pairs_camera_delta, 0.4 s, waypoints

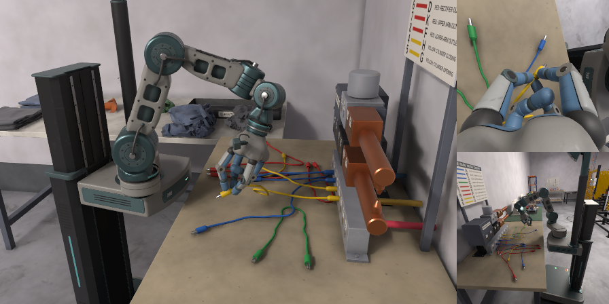R 18 95 1060, -33 91 25, -27 -35 90, 0, tips 0 -11 158, 25 0 157, 0 7 155, 23 0 98. Base. Camera 601, -2 -93 -38

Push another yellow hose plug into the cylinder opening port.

position x=-14 y=-40 z=+12 rotation rx=+1.4 ry=+31.8 rz=+2.3 thumb thumb_x=+0 thumb_y=+17 thumb_z=-10 index index_x=-3 index_y=+0 index_z=-1 middle middle_x=+0 middle_y=-16 middle_z=-10 ring ring_x=+0 ring_y=+0 ring_z=+1 | base forward=+0 left=+0 turn_left=+0.0
